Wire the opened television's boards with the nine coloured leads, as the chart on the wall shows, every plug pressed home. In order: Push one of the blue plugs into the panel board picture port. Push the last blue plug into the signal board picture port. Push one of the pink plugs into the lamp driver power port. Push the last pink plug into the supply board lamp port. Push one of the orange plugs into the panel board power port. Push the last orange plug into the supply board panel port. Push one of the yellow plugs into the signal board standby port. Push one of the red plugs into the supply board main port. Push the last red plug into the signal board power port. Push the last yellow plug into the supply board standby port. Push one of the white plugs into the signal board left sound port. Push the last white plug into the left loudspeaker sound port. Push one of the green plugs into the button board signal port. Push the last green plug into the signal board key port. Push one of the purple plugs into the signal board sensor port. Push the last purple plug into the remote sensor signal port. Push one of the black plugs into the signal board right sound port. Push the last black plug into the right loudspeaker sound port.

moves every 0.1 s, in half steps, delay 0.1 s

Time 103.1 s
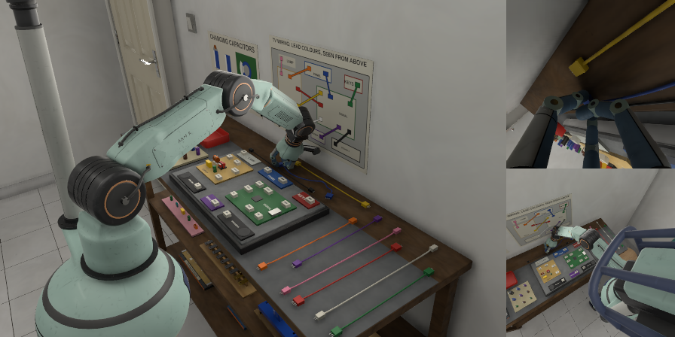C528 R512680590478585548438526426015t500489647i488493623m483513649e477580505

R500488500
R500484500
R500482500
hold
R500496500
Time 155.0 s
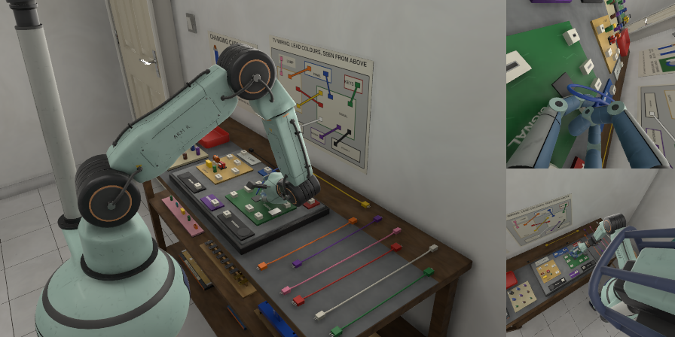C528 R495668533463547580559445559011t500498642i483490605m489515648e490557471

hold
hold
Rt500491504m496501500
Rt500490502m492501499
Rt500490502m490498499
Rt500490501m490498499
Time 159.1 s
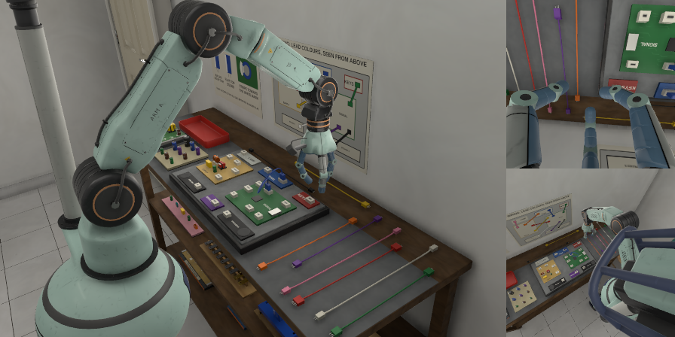C528 R532645501502599490489511599045t500456647i521512647m479512647e469533469

R526514491468466456500t500512500
R526516491473464460500t500512500
R527518490480462462500t500502499i497498498m504498498
R527518490485460466500t500507497i488493495m512493495
R526516488491462474500t500502499i498499499m502499499
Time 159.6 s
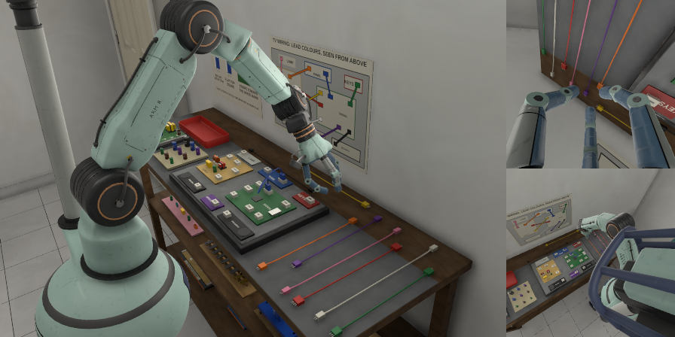C528 R541648498545586475468541585034t500471646i519511646m480511646e465533475

R527516486498464480500t500509498i494497497m506497497
R528518484501464484500t500512497i491495495m509495495
R529520486506466491500t500498501i504502502m496502502
R540522483510466497500t500497503i509505504m492505504
R553526481515466507500
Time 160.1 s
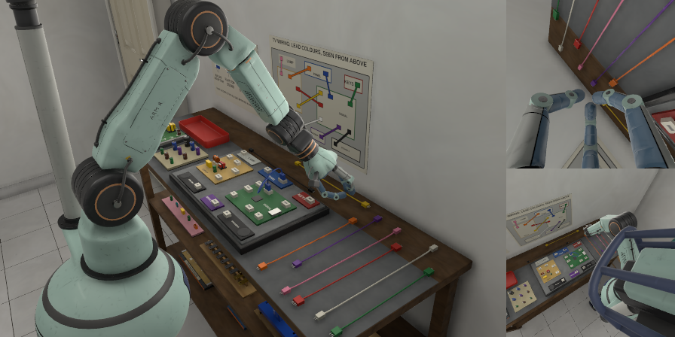C528 R550652495563577495448547572017t500479644i512507643m487507643e467533472

R578534475520470518500t500499501
R595540468522476524500
R600538464521478519500
R594530469519480513500
R571528478513484508500
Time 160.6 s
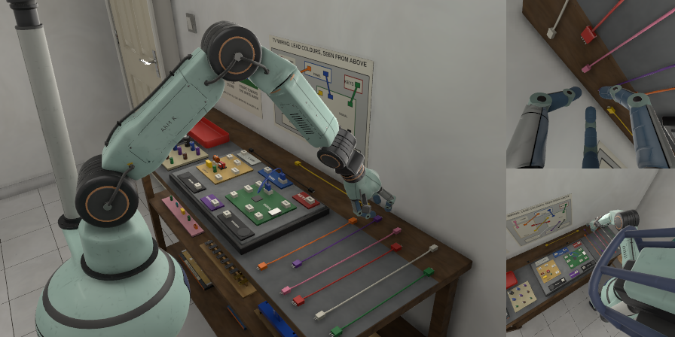C528 R572662489548584523426525562032t500476646i521512646m480512647e484543460

R544528486505490504500
R523518494
hold
hold
hold
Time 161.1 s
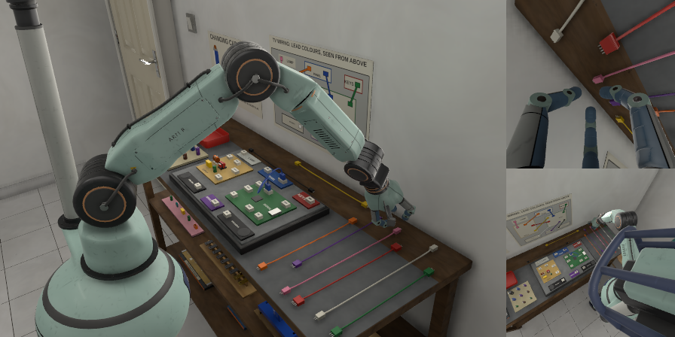C528 R581667486544585530422521559032t500476646i521512646m480512647e492553456

Ri493496501m499500500
Ri487492494
Ri486492493
Ri486492493
Ri487493491
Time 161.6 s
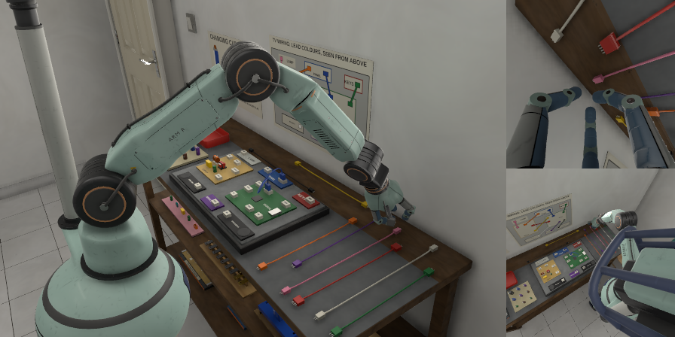C528 R581667486544585530422521559023t500476646i509505642m479512647e492553456

Ri488493491
Ri488493490
Ri489494489
Ri490494489
Ri490495488
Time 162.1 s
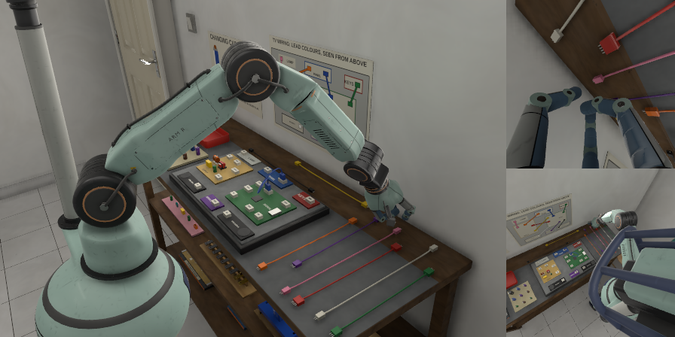C528 R581667486544585530422521559023t500476646i492495628m479512647e492553456

Ri493496490
Ri496497492
Rt500503500i499499494m503499500
Ri499499494
Rt500504500i499500494
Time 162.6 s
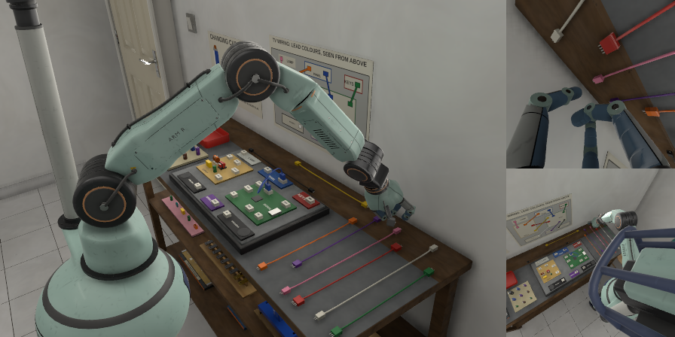C528 R581667486544585530422521559028t500477646i484490615m480512647e492553456

Rt500503499i499500494
Rt500503498i499500494
Rt500503497i500500494
Rt500503497
Rt500503498
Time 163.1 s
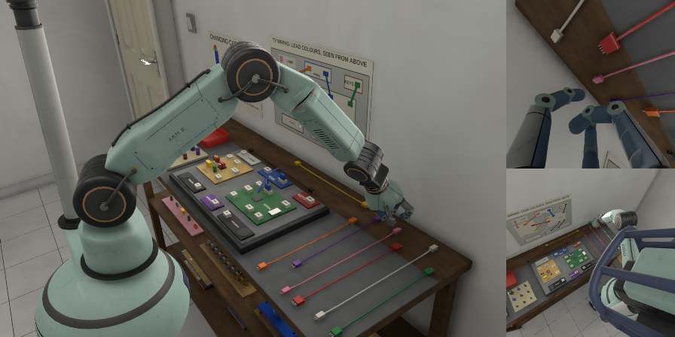C528 R581667486544585530422521559024t500482644i483490606m482511647e492553456

Rt500503497
Rt500503497
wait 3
Rt500497500m495502500
hold
Rt500497500m496502500
hold
hold
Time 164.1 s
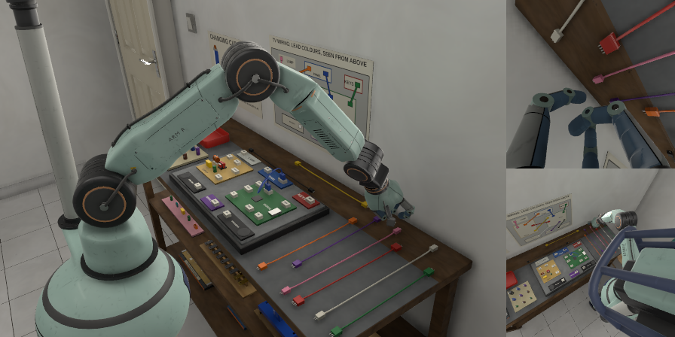C528 R581667486544585529422521559026t500483640i483490604m477513647e492553456

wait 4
R504514495504488502500
R509528491507474503500
R510532490507466503500
R507530493507462503500
R504532495507466503500
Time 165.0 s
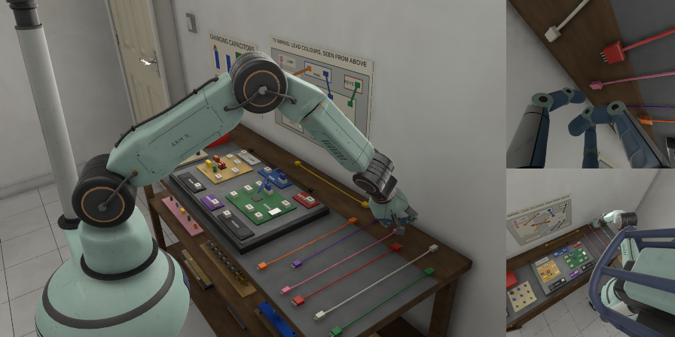C528 R582672485537584539413518546026t500483640i483490604m477513647e496559452

R502536499506476501500
R500532500503488500500
R500526500
R500514500
hold
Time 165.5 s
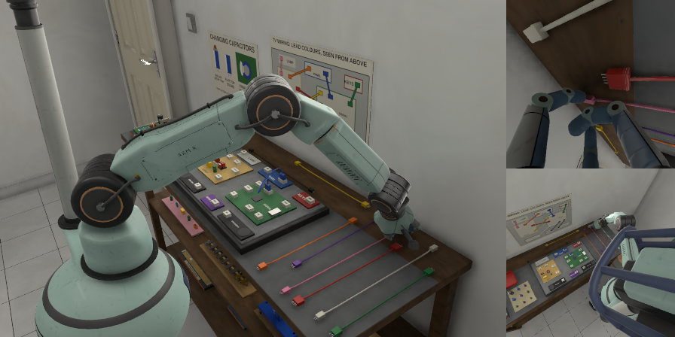C528 R582680485528583548405515529026t500483640i483490604m477513647e502568449

hold
Rt500509499m508496500
hold
hold
Rt500503500
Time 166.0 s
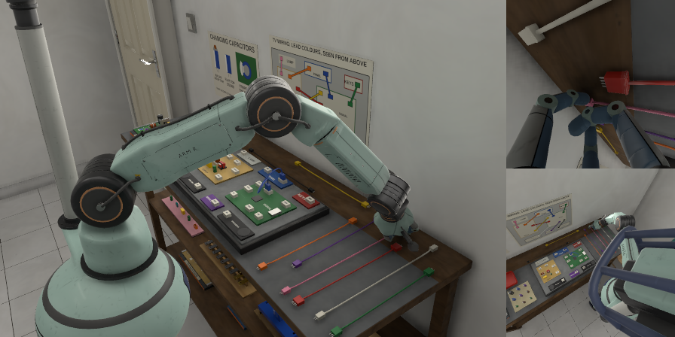C528 R582681485528583548405515529017t500491639i483490604m483510647e502569449

Rt500503499m503498499
Rt500505496m504496498
Rt500504496m506495497
Rt500502497m507493497
Rt500502497m508492496
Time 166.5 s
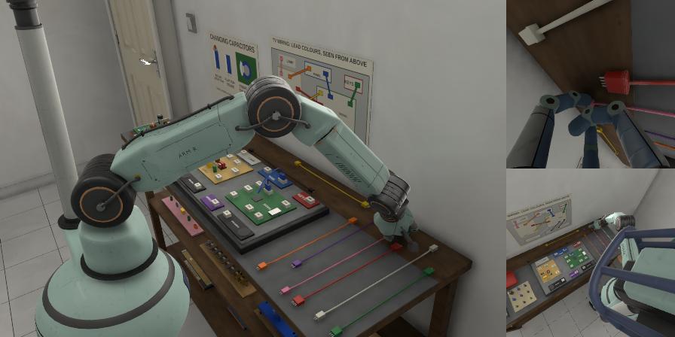C528 R582681485528583548405515529015t500492638i483490604m484510647e502569449

Rm509491495
hold
hold
R500502500
R499504498
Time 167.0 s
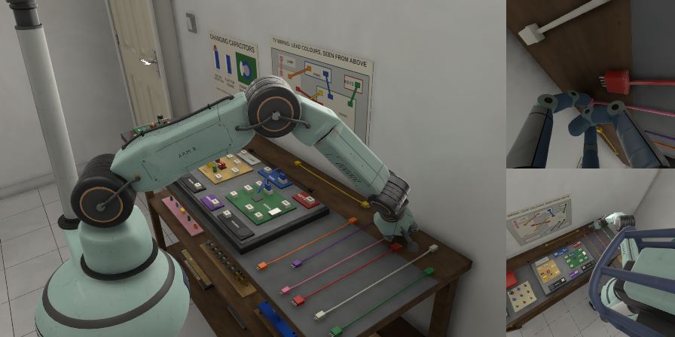C528 R582681485528583548405515529015t500491638i483490604m484509647e502569449

hold
Rt500503501m501500500
Rt500506499m502501499
Rt500508497m503501499
Rt500514496m508497500
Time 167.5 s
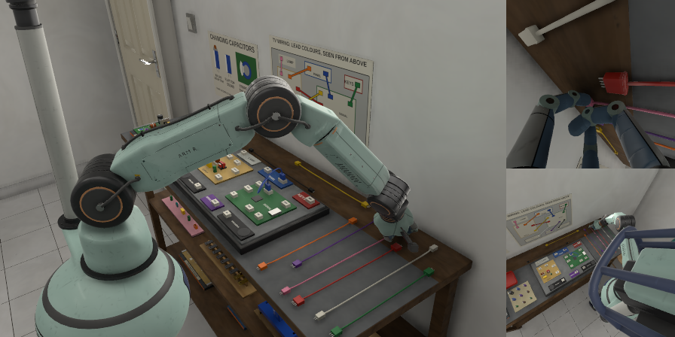C528 R582681485528583548405515529016t500492639i483490604m483510647e502569449

Rt500514495m514492493
Rt500514495
Rt500516491
Rt500518488
Rt500518488
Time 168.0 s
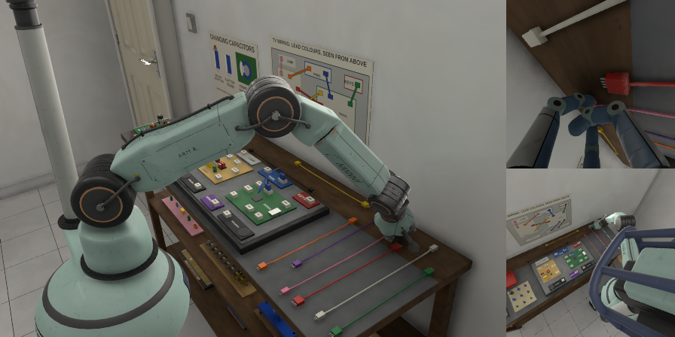C528 R582681484528583548406515529013t500500639i483490604m482515648e502569449

Rt500515489m515487492
hold
hold
hold
hold
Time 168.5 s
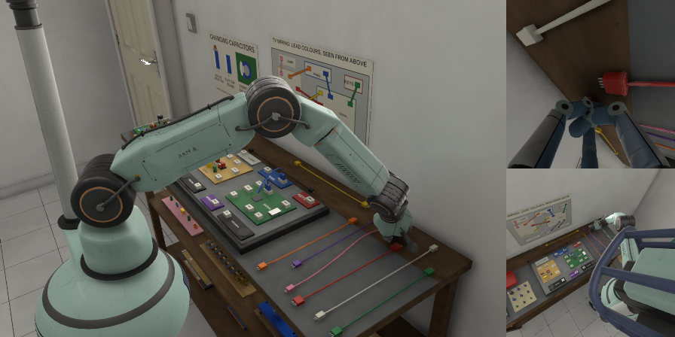C528 R582681485528583548405515529019t500513630i482491603m482506647e502569449

Rt500494506m502501499
Rt500478517m493505499
Rt500484511m495506499
Rt500488505m496509499
Rt500490502m497510498
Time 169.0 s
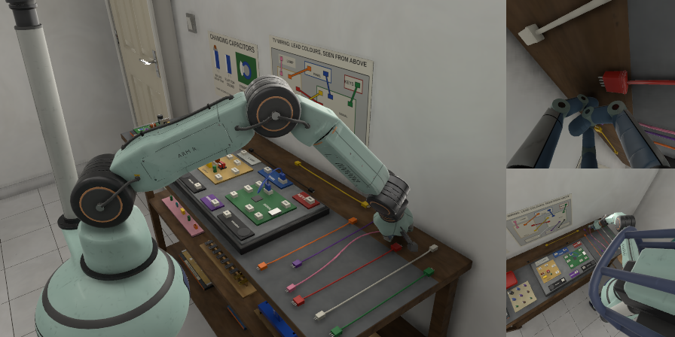C528 R582681485528583548405515529016t500503639i483490604m476510647e502569449

Rt500490502m497506500
Rt500490502m499499501
Rt500490501m501495501
Rt500490501m502495501
Rt500489502
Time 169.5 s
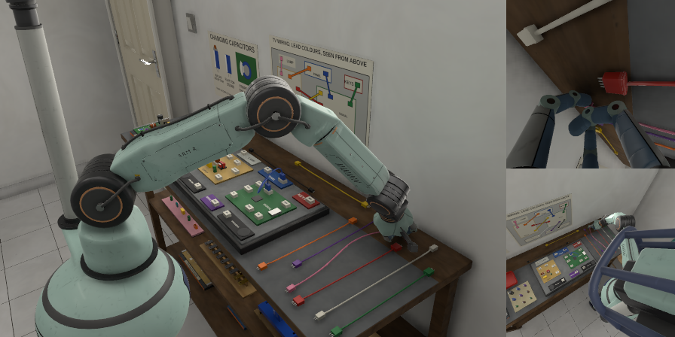C528 R582681485528583548405515529023t500491638i483490604m474514647e502569449

Rt500486503m501498500
Rt500483505m501499500
R500498500t500459508i514508525m504500499
R500488500t500461506i538522542
R500478500
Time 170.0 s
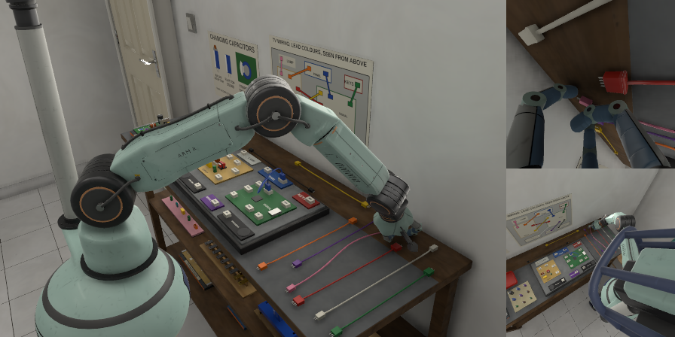C528 R582681485528583548405515529038t500460646i487493616m476512647e502569449

R500466500t500486499
R500460500t500493500m501500500
R500462500t500496500
R500472500t500491501i497498499m505498499
R500482500t500503502i487492494m514492494
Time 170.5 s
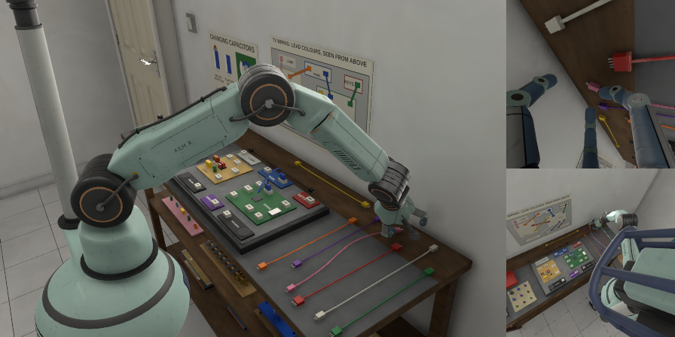C528 R582672485528583548405515529059t500436647i520512646m479512646e499563449

R500488500t500506499i501500500m500501500
Rt500516499i504502502
Rt500515498
Rt500514500
Rt500512500
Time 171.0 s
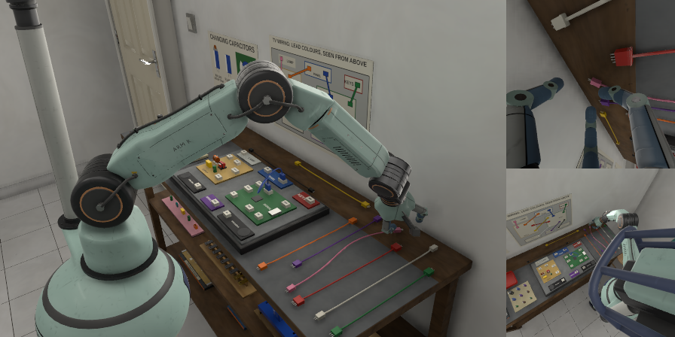C528 R582669485528583548405515529049t500449647i520511646m480512646e498561449

Rt500512500
Rt500512500
Rt500506500i498499500m501499501
Rt500514500i490494498
Rt500513500i486492493m501499500
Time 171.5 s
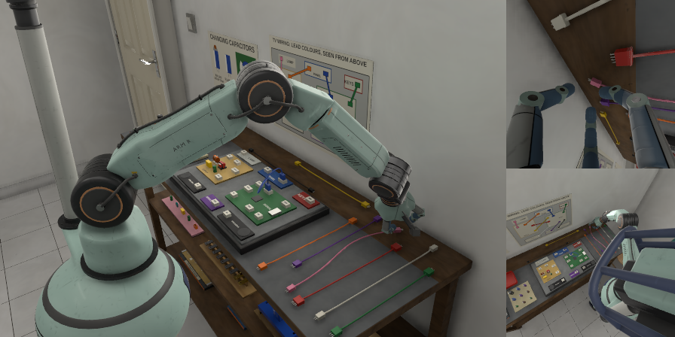C528 R582669485528583548405515529039t500465647i520511647m480512647e498561449

Ri486492493
Ri487492492
Ri488493491
Ri488493490
Ri488494490
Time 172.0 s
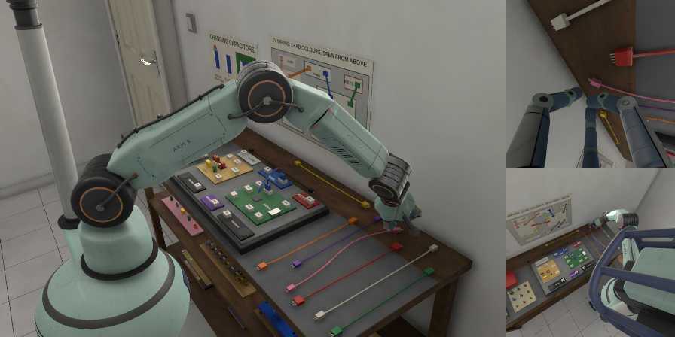C528 R582669485528583548405515529015t500477647i500500636m481511646e498561449

Ri490495490
Ri493496492
hold
hold
R500502503506502498500
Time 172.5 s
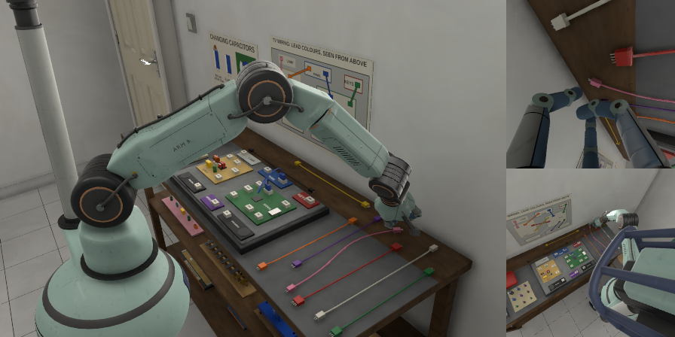C528 R582669485528583548405515529023t500477647i488493624m481511646e498561449

R498502504512508496500
R497504502514512495500
R497504502514514492500t500501499
R498504504514518492500t500502498
R496504505513524491500t500503498
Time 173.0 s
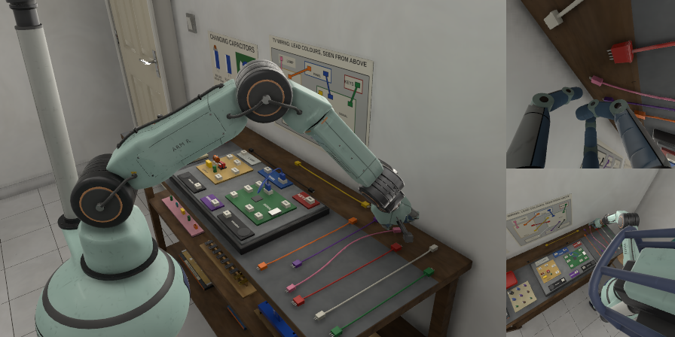C528 R581670486537576554410516540023t500478646i488493624m481511646e498560448

R495504504510524490500
R495506504506526491500t500502499
R496506505502526489500t500501499
R496504505497526490500t500502498
R497504502494526492500t500502497
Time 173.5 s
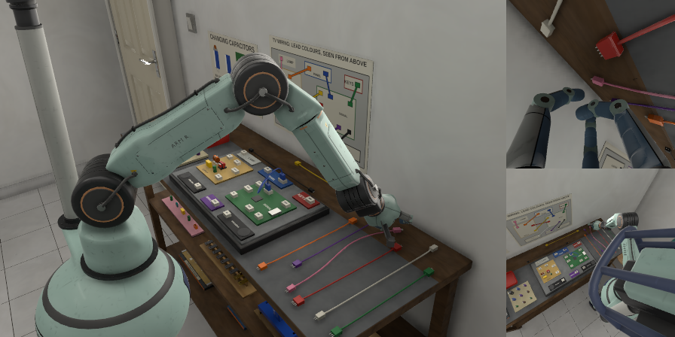C528 R581671487556568547423521561021t500481644i488493624m481511646e496558451

R498504504492526496500t500502497
R501506504490524497500t500502498
R501506504489524498500
R500506503488522501500t500501499
R498506501489520505500t500501499
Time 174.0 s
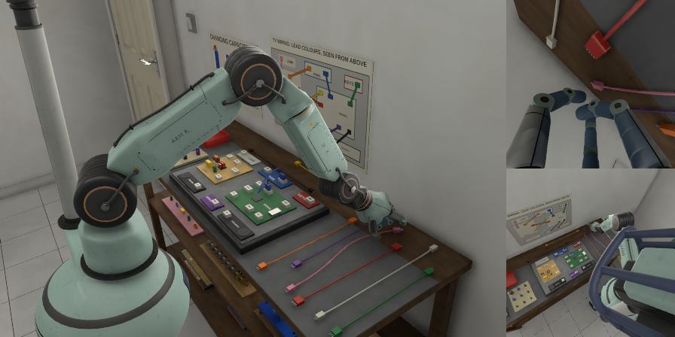C528 R580673487566570527440529574019t500484641i488493624m481511646e493556459

R500508500491518509500
R500512503493514510500
R500518503495508514500
R502524503496502515500
R503526500498500511500
